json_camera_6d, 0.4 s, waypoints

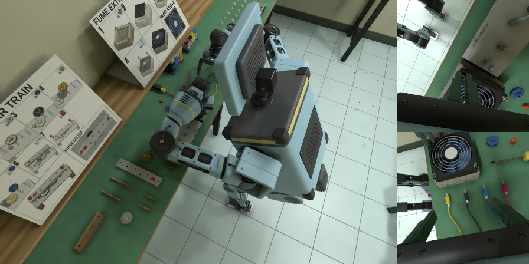R 55 -296 1288, -23 81 54, -90 -39 20, 110. L 15 -96 1208, 0 48 88, -99 -12 7, 8. Base. Camera 1892, 0 -48 -88
{"right": {"position": [0.055, -0.296, 1.288], "rotation": [-0.373, 0.443, -0.816, -0.900, -0.387, 0.201], "gripper": 0.110}, "left": {"position": [0.015, -0.096, 1.208], "rotation": [-0.140, 0.870, -0.472, -0.990, -0.123, 0.067], "gripper": 0.008}, "base": [0.000, 0.000, 0.000]}

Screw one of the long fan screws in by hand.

{"right": {"position": [0.055, -0.296, 1.288], "rotation": [-0.373, 0.443, -0.816, -0.900, -0.386, 0.201], "gripper": 0.110}, "left": {"position": [0.015, -0.096, 1.208], "rotation": [-0.140, 0.870, -0.472, -0.990, -0.123, 0.067], "gripper": 0.015}, "base": [0.000, 0.000, 0.000]}
